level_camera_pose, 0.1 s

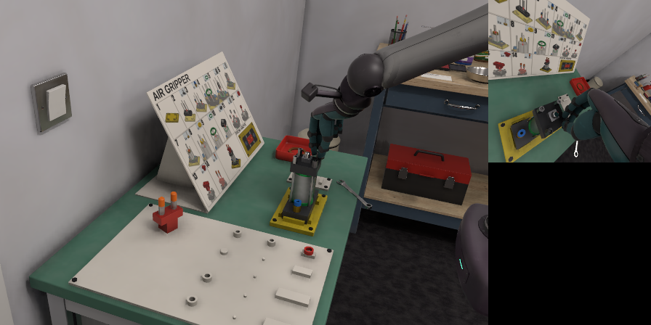R 196 438 930, 0 100 -1, -28 1 96, 1, tips 15 38 124, 23 56 125, 6 53 125, -10 40 61, -21 40 54. Base. Camera 588, 3 46 89, 100 -6 0
R549609482500600499472501596001t500500500i500500500m500500500r500500500l500500500 B500500500

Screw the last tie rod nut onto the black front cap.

R549610483500600500519500598000t501512496i499496498m500496497r500500498l500500498
